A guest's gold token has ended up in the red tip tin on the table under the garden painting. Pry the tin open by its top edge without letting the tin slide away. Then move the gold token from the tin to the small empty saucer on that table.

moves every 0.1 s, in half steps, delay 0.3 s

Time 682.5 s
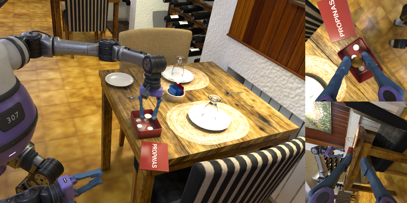C533 R475675396582500557500600500022e351687355 L510655462500598479400501503029e460620537

L462504595
L462504595
L463504595
L463504595
L462504595
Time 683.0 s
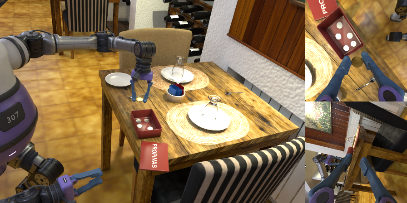C533 R475675396582500557500600500022e351687355 L501654485500598479400501503029e453621557

L462504595
L463504595
L462504595
L462504593
L464504593
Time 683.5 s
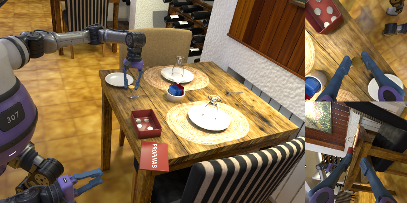C533 R475675396582500557500600500022e351687355 L489655515500598479400501503029e432621582

L464502593
L462502595
L464510589
L474540565
L486566538e467496510
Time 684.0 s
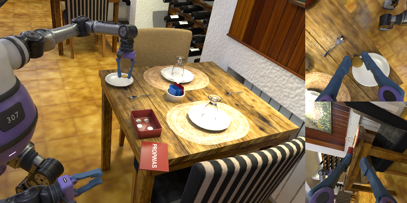C533 R475675396582500557500600500022e351687355 L480656538500598479400500503029e414617593

L495548517e485502504
hold
hold
hold
hold
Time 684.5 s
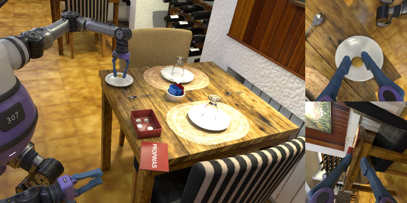C533 R475675396582501557500600500022e351687355 L473666554499598479400500503029e401614598

hold
L501500498
hold
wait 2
L500518500
L500534500
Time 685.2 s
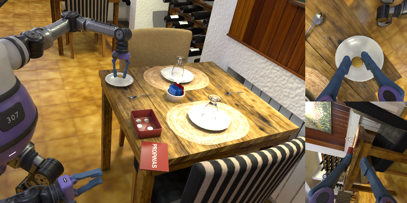C533 R475675396582500557500600500022e351687355 L473666553499598479400500503029e401614598

L500532500
L500520500
hold
L500502500500500500515
L500500500500500500510
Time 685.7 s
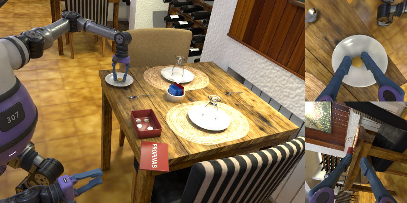C533 R475675396582500557500600500022e351687355 L473672553499598479400500503029e401614598

hold
hold
hold
hold
L493468497500500500505
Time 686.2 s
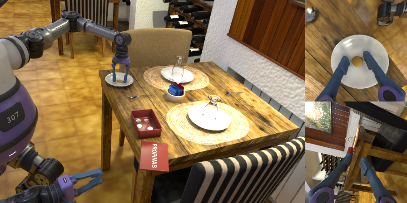C533 R475675396582500557500600500022e351687355 L473672553499598479400500503039e401614598

L481438494500500500513
L462424486
L446424479500500500521
L438426478e466504507
L438432478e472506505
L462460486e486502503
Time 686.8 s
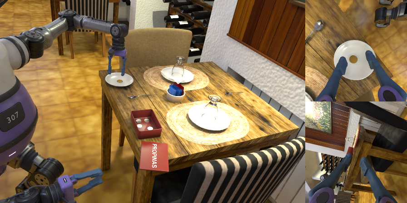C533 R475675396582500557500600500022e351687355 L467659551500598479400500503058e398613598

L489488495e498496499
Le500496500
L500500500
hold
hold
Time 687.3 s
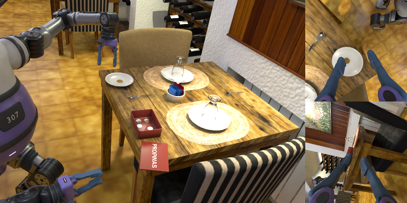C533 R475675396582500557500600500022e351687355 L457648547500598479400501503060e391613600

hold
hold
hold
hold
hold
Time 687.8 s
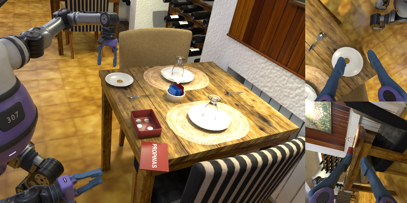C533 R475675396582500557500600500022e351687355 L457647547500598479400500503060e391613600

hold
hold
hold
hold
hold
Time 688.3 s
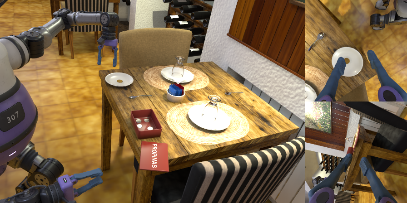C533 R475675396582500557500600500022e351687355 L457647547500598479400500503060e391613600

done
